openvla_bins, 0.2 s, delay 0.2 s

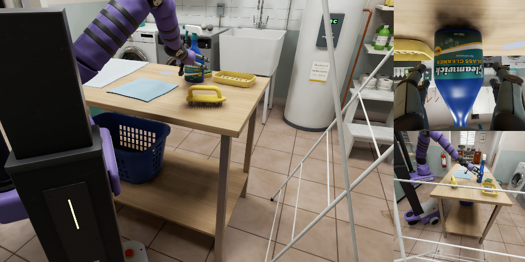R -19 -336 1266, 30 0 95, -94 -18 30, 126, tips 18 -72 147, 18 72 147, -18 72 147, -18 -72 147. Camera 1257, 0 -87 -49

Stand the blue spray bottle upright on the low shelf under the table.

129 128 131 128 128 128 245 128 126 128 128 129 127 128 129 127 128 127 127
